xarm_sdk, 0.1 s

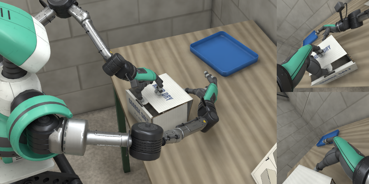R 678 -78 104, -5 98 -21, 98 9 16, 96, tips 15 -11 123, 24 106 124, 6 106 125, -10 41 66, -21 39 59. L 483 -70 129, 9 0 -100, -100 -1 -9, 51, tips 15 -13 124, 24 -79 125, 6 -79 126, -10 -40 66, -22 -39 60. Base. Camera -119 -1173 1253, 34 67 -66, 87 -49 -5
right.set_servo_cartesian([678.1, -78.0, 103.5, 142.3, -74.4, 131.8])
right.set_gripper_position(850)
right.move_thumb(15.0, -11.3, 122.9)
right.move_index(23.7, 106.1, 124.2)
right.move_middle(6.3, 106.2, 125.5)
right.move_ring(-9.8, 40.6, 66.0)
right.move_little(-21.1, 39.4, 59.5)
left.set_servo_cartesian([482.6, -69.7, 129.4, -174.9, -0.1, -89.6])
left.set_gripper_position(452)
left.move_thumb(15.4, -13.4, 124.0)
left.move_index(23.7, -79.3, 125.2)
left.move_middle(6.2, -79.5, 125.5)
left.move_ring(-9.7, -40.1, 65.8)
left.move_little(-21.6, -38.8, 59.6)
base.move(0.0, 0.0, 0.0)

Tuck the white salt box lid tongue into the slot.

right.set_servo_cartesian([678.2, -77.7, 103.7, 142.5, -74.4, 131.7])
right.move_thumb(14.8, -12.4, 122.5)
right.move_index(24.1, 106.0, 124.6)
right.move_middle(6.2, 106.8, 125.1)
right.move_ring(-9.9, 40.7, 66.1)
right.move_little(-20.9, 39.4, 59.5)
left.set_servo_cartesian([483.1, -70.3, 125.1, -171.3, -0.1, -89.6])
left.set_gripper_position(445)
left.move_thumb(14.4, -14.6, 124.9)
left.move_index(23.8, -79.2, 125.2)
left.move_middle(6.2, -79.6, 125.6)
left.move_ring(-9.7, -40.1, 65.9)
left.move_little(-21.4, -38.8, 59.7)
